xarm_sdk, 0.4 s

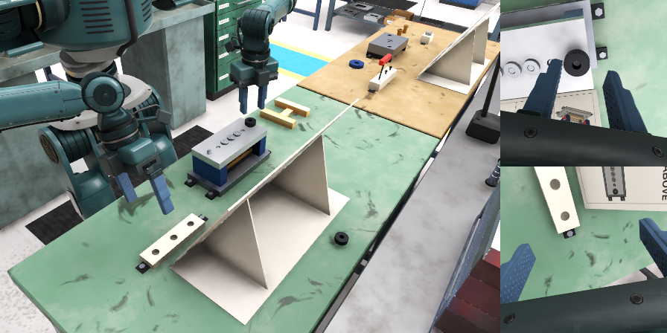R 424 -223 146, 35 0 -94, 94 -1 35, 104. L 367 175 148, 0 0 -100, 38 93 0, 42. Base. Camera 858 -526 644, -44 64 -63, 80 60 5
right.set_servo_cartesian([423.5, -223.3, 146.0, 159.7, -0.1, 89.2])
right.set_gripper_position(804)
left.set_servo_cartesian([367.5, 174.9, 148.2, -179.9, 0.2, 157.7])
left.set_gripper_position(323)
base.move(0.0, 0.0, 0.0)

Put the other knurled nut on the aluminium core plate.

right.set_servo_cartesian([423.7, -222.9, 146.2, 159.6, -0.1, 89.2])
left.set_servo_cartesian([350.7, 227.4, 164.3, -179.6, -4.7, 183.5])
left.set_gripper_position(390)
